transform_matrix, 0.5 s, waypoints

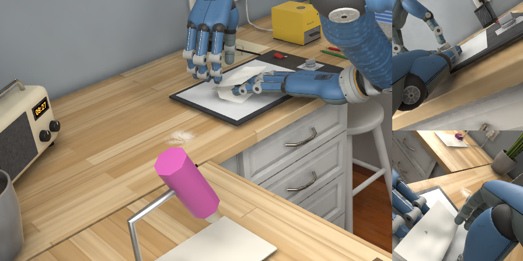R 719 -310 838, 2 -3 -100, 33 94 -2, 91, tips 26 17 198, 37 134 200, 7 134 199, -22 134 194. L 546 -241 685, 39 -20 -90, -78 44 -44, 46, tips 93 -165 119, 47 -229 154, 8 -245 162, -31 -231 155. Camera 619 1021 1368, 13 -87 -47, -99 -8 -11
right matrix: -0.943 0.331 0.023 0.719 0.330 0.944 -0.026 -0.310 -0.030 -0.017 -0.999 0.838; gripper: 0.091; thumb: 0.026 0.017 0.198; index: 0.037 0.134 0.200; middle: 0.007 0.134 0.199; ring: -0.022 0.134 0.194
left matrix: -0.483 -0.783 0.392 0.546 -0.876 0.438 -0.203 -0.241 -0.013 -0.441 -0.897 0.685; gripper: 0.046; thumb: 0.093 -0.165 0.119; index: 0.047 -0.229 0.154; middle: 0.008 -0.245 0.162; ring: -0.031 -0.231 0.155

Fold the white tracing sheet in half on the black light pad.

right matrix: -0.949 0.314 0.024 0.722 0.313 0.949 -0.026 -0.309 -0.032 -0.017 -0.999 0.831; index: 0.037 0.133 0.200; middle: 0.007 0.133 0.199
left matrix: -0.483 -0.799 0.358 0.545 -0.875 0.449 -0.179 -0.239 -0.018 -0.400 -0.916 0.679; gripper: 0.031; thumb: 0.092 -0.165 0.118; index: 0.047 -0.227 0.156; middle: 0.008 -0.238 0.171
